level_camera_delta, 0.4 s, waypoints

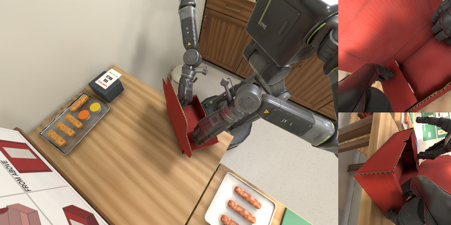R 31 644 394, -56 81 -18, 29 -2 -96, 4, tips 16 35 124, 23 54 125, 5 55 124, -12 55 122, -28 55 109. L 151 587 230, 14 99 -5, 95 -12 28, 96, tips 15 10 123, 21 -104 125, 4 -106 125, -12 -106 121, -28 -104 102. Base. Camera 1539, -1 88 48, 100 1 0

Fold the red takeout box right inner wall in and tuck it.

R500500500500500500496t503529487i497485493m499495497r500494497l501499500 L491502483500556502465t500481501i500523501m500521500r500521500l500516507 B500500500
